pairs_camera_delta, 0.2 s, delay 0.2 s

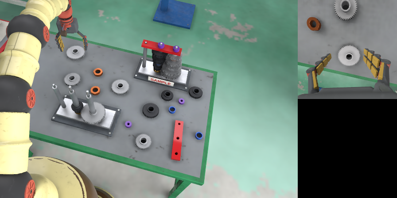R -408 -278 1245, -6 57 82, -100 0 -8, 113. Base. Camera 1007, 7 -53 -85

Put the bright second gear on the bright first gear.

position x=-6 y=-13 z=+23 rotation rx=+2.0 ry=-0.8 rz=-0.5
